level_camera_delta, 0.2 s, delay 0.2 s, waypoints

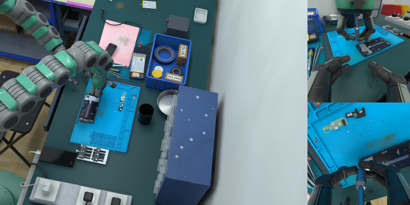R -63 1491 979, -1 100 0, -48 0 -88, 3, tips 0 -10 130, 12 6 131, -12 13 131. L -158 1479 1041, 66 52 -55, -64 0 -77, 40, tips 0 29 145, 12 -28 146, -12 -28 147. Camera 1531, 11 84 53, 99 -13 0

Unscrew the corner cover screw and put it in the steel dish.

R499503499500478500498t500502497i500497498m500496498 L500500500500500500499t500500500i500500500m500500500
